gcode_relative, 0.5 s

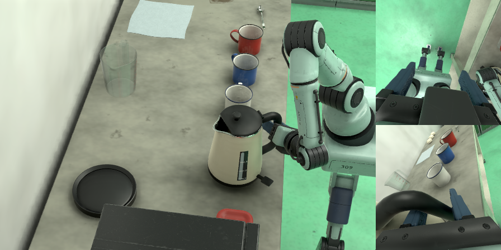R 45 -362 133, -81 -47 -36, -28 84 -45, 47. L 296 -31 369, 0 0 -100, 0 -100 0, 94. Camera 1352 -450 1407, -70 -8 -71, -14 99 2

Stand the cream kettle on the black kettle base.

T1 G91 G1 X0.1 Y-0.2 Z5.2 A-0.6 B0.2 C-0.1 S38.9
